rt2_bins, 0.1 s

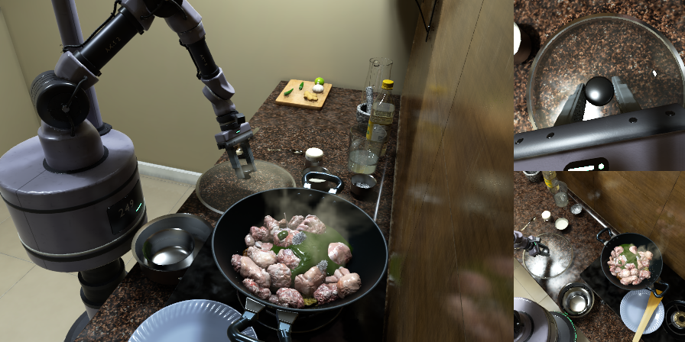R 397 286 79, 39 -18 -90, -42 -91 0, 43. Camera 754 -688 764, -26 79 -55, 95 32 1

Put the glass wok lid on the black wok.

0 129 128 146 128 128 128 178
